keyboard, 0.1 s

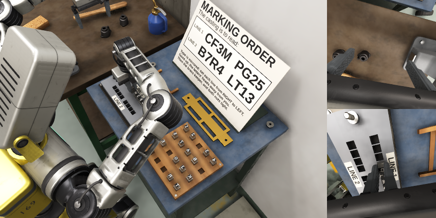R -136 868 645, 0 100 0, 83 0 56, 12. L -284 748 890, 0 100 0, -83 0 -56, 110. Base. Camera 912, -2 85 53, 100 2 0

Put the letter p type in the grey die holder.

R> z13
